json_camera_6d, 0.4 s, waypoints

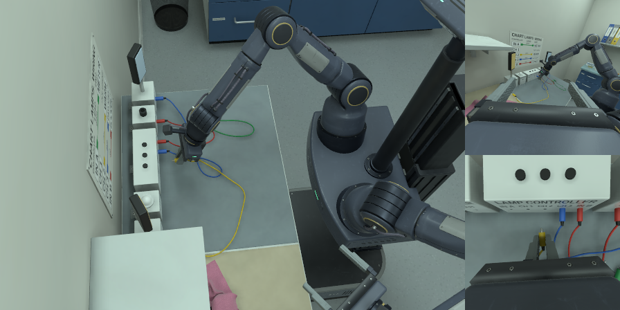R -167 11 1470, -40 51 76, -20 -86 47, 12. L 210 255 1031, -68 -62 40, 73 -64 25, 110. Base. Camera 1348, 4 -49 -87
{"right": {"position": [-0.167, 0.011, 1.470], "rotation": [-0.892, -0.038, -0.451, -0.202, -0.858, 0.473], "gripper": 0.012}, "left": {"position": [0.210, 0.255, 1.031], "rotation": [-0.097, -0.458, -0.884, 0.727, -0.639, 0.251], "gripper": 0.110}, "base": [0.000, 0.000, 0.000]}

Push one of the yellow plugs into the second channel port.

{"right": {"position": [-0.189, 0.015, 1.483], "rotation": [-0.905, -0.099, -0.414, -0.126, -0.867, 0.483], "gripper": 0.000}, "left": {"position": [0.210, 0.255, 1.031], "rotation": [-0.096, -0.459, -0.883, 0.728, -0.638, 0.252], "gripper": 0.110}, "base": [0.000, 0.000, 0.000]}
